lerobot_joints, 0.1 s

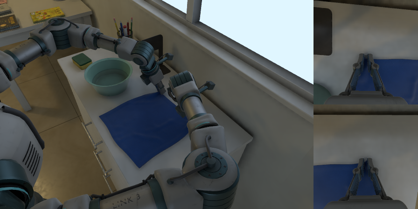R joints 97 24 -99 87 -107 74 -112, 617 -86 871, 34 -1 -94, -3 -100 0, 8. L joints 97 30 -97 89 73 -72 60, 621 124 871, 35 -1 -94, -4 -100 0, 9. Torso joints 285. Camera 189 -444 1499, 41 57 -71, 80 -60 -2
{"right_j1.pos": 97.5, "right_j2.pos": 24.5, "right_j3.pos": -98.5, "right_j4.pos": 86.8, "right_j5.pos": -106.5, "right_j6.pos": 74.0, "right_j7.pos": -112.4, "right_grip.pos": 8, "left_j1.pos": 96.5, "left_j2.pos": 30.3, "left_j3.pos": -97.2, "left_j4.pos": 89.0, "left_j5.pos": 73.1, "left_j6.pos": -72.4, "left_j7.pos": 60.3, "left_grip.pos": 10, "t1.pos": 285.0}

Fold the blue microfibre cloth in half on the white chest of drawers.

{"right_j1.pos": 97.3, "right_j2.pos": 24.5, "right_j3.pos": -98.6, "right_j4.pos": 86.8, "right_j5.pos": -106.6, "right_j6.pos": 73.8, "right_j7.pos": -112.3, "right_grip.pos": 6, "left_j1.pos": 96.4, "left_j2.pos": 30.2, "left_j3.pos": -97.3, "left_j4.pos": 88.8, "left_j5.pos": 73.1, "left_j6.pos": -72.3, "left_j7.pos": 60.2, "left_grip.pos": 6, "t1.pos": 284.8}
